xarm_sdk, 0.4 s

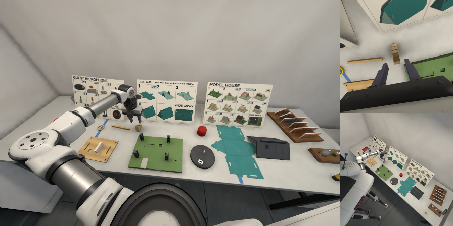R 774 96 102, 1 0 -100, -33 -94 0, 45. Base. Camera 250 -17 650, 70 -15 -70, -21 -98 0
arm.set_servo_cartesian([774.0, 95.8, 102.0, -179.9, -0.4, -19.3])
arm.set_gripper_position(348)
base.move(0.0, 0.0, 0.0)

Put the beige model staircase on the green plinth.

arm.set_servo_cartesian([773.4, 96.5, 68.5, -179.9, 0.1, -18.3])
arm.set_gripper_position(294)
